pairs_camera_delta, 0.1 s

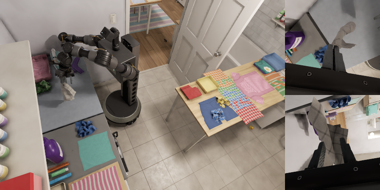R -677 -112 1480, 27 89 -37, 95 -19 24, 34. L -610 -103 1230, -37 70 61, 34 -50 79, 2. Base. Camera 2238, 9 -56 -83

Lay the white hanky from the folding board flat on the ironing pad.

R: position x=+3 y=+5 z=+0 rotation rx=-0.4 ry=+1.2 rz=+1.5 | L: position x=-6 y=+3 z=+1 rotation rx=+2.7 ry=-4.9 rz=-4.2 grip=+1 | base forward=+0 left=+0 turn_left=+0.0
